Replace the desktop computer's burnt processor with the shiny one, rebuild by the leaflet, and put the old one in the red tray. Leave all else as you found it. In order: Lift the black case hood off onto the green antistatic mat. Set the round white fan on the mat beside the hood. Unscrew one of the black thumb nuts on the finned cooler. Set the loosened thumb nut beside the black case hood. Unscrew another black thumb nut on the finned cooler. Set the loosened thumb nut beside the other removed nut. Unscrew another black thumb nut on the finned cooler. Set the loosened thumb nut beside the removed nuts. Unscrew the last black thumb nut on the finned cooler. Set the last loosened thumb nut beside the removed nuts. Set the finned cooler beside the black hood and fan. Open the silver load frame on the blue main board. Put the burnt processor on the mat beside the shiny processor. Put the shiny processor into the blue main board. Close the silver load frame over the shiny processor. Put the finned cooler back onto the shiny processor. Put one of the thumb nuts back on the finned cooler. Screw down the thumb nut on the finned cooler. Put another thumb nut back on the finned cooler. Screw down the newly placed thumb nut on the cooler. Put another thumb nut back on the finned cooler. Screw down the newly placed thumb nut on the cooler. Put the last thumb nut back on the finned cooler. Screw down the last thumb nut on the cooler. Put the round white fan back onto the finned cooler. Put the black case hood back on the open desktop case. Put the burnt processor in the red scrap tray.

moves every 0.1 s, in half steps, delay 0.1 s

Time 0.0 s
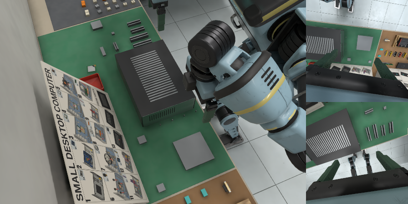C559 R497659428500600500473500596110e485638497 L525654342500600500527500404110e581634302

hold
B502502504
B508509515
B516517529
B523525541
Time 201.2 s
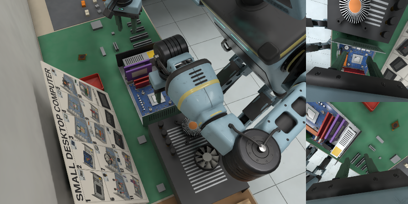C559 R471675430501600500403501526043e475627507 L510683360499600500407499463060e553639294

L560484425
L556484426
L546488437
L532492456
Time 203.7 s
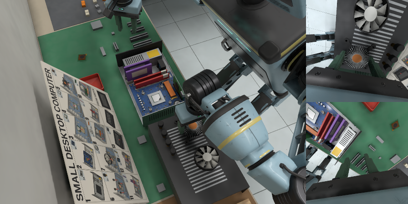C559 R471675430501600500403501526043e475626507 L524688340500600500407500463067e572644281

L467468543
L450482568
L443494581
L443498581e420488562
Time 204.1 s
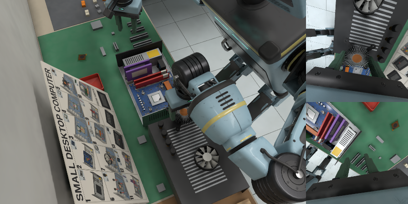C559 R471675430501600500403501526043e475626507 L515684353500600500407500463067e558642290

L446500581
L446500581
L445508579
L446522572
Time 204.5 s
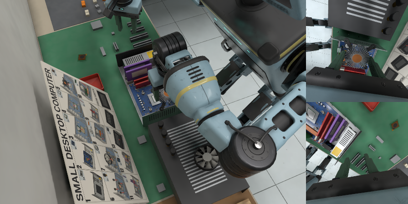C559 R471675430501600500403501526043e475627507 L503685370500600500407500463067e542641305

L462548552
L477568528e482532526
L489566509e493530510
L496546502e500522500
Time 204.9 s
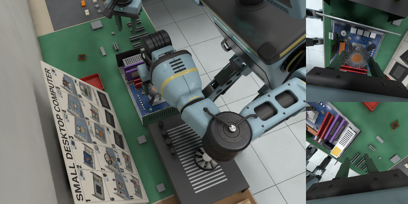C559 R471675430501600500403501526043e475627507 L497697378500600500407500463067e537646312

L500522500
L500506500
hold
hold
hold
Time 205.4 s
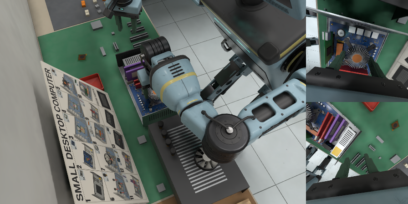C559 R471675430501600500403501526043e475627507 L497700378500600500407500463067e537648312

L499504499
L499508499
L499510499
L501508499
L501508499
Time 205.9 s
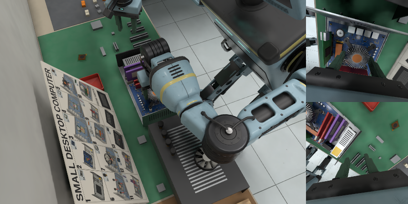C559 R471675430501600500403501526043e475627507 L497701377500600500407500463067e537649312

L499508499
L499508499
L500508500
L501508499
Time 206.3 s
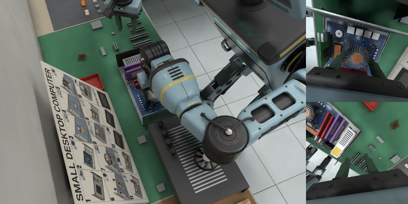C559 R471675430501600500403501526043e475627507 L497703377500600500407500463067e538650312

L501508499
hold
hold
L500500500
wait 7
L500500500500500500514
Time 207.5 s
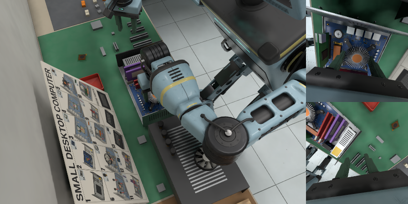C559 R471675430501600500403501526043e475627507 L497704377500600500407500463067e538651311

L500500500500500500511
hold
hold
L500496500
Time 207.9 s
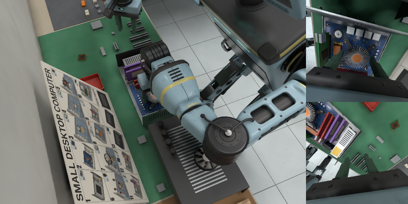C559 R471675430501600500403501526043e475627507 L497704377500600500407500463078e538651311

L501478499
L501456499
L501436493
L500426482
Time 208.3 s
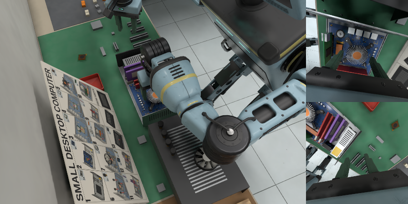C559 R471675430501600500403501526043e475627507 L497696376499600500407500463078e538646311

L502436453
L505452429
L508466413e545482444
L509474409e550482445
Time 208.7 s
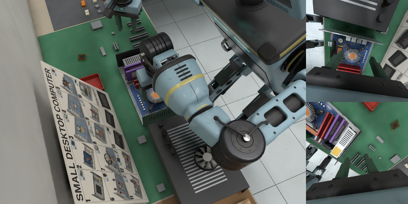C559 R471675430501600500403501526043e475627507 L498685365499600500407500463078e542642305

L511478410
L510478415
L509484424
L505486440
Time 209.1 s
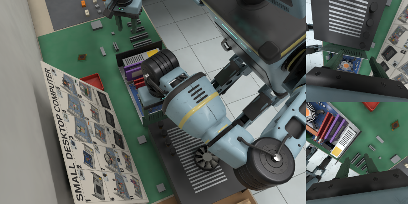C559 R471675430501600500403501526043e475627507 L500680345499600501407500463078e555639292

L501492466
L499496489
hold
hold
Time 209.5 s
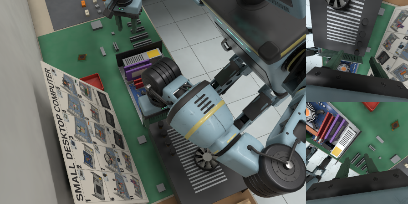C559 R471675430501600500403501526043e475627507 L500679340500600500407500463078e557639290

L500504500499500499460
L500508500500500500460
L500510500500500500460
L500510500500500500472
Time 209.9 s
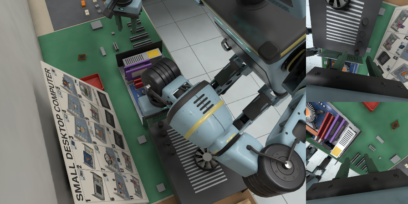C559 R471675430501600500403501526043e475627507 L500680340500600500407500463042e557640290

L500510500
L500512500
L500516500
L500520500
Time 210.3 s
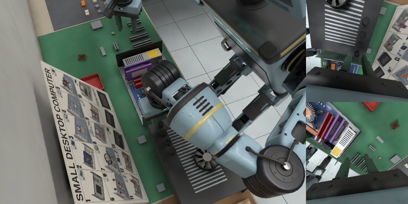C559 R471675430501600500403501526043e475627507 L500683340500600500407500463029e557641290

L501522501
L501524501
L500516500
hold
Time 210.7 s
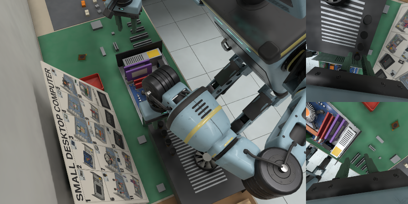C559 R471675430501600500403501526043e475627507 L500687341500600500407500463029e557644290

L500500500
hold
L500500500500500500485
hold
hold
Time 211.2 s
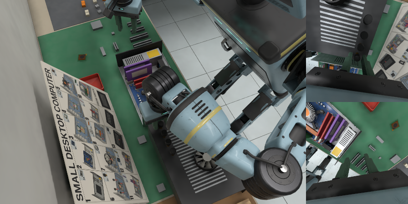C559 R471675430501600500403501526043e475627507 L500687340500600500407500463017e557644290

hold
L501498501500498500500
L501488514500488500500
L500478527500474500500
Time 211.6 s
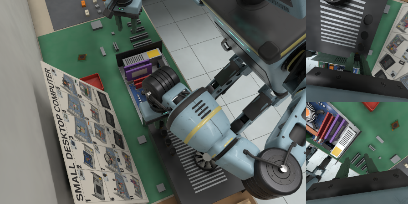C559 R471675430501600500403501526043e475627507 L501686342500600500409500459017e557643290

L501484541500446500500e478480518
L501494550500420500500e477482520
L503500559500406500500
L504498568500402500500
